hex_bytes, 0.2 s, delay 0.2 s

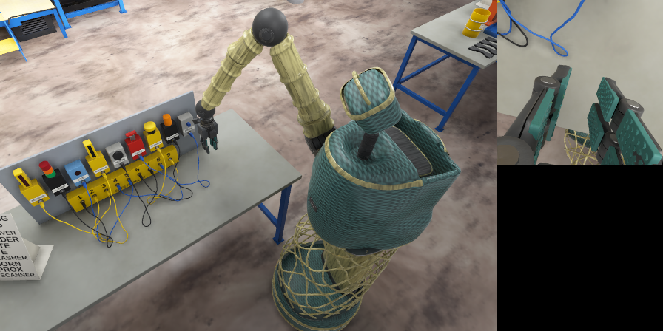R -178 1161 1102, 0 100 0, 81 0 58, 30. Base. Camera 1433, 1 76 65, 100 -1 0

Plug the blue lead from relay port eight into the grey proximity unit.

done
